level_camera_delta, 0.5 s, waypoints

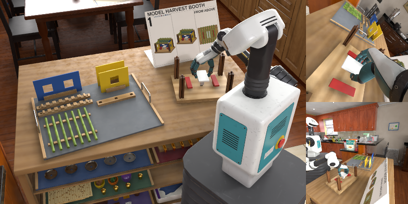R 224 992 1399, -4 100 -3, -99 -4 -12, 47, tips 15 16 124, 21 78 125, 5 78 125, -13 77 122, -28 74 109. Base. Camera 1076, -1 64 77, 100 2 0

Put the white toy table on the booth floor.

R501505499500500500485t500521496i500488498m499494499r500497500l500500500 B500500500
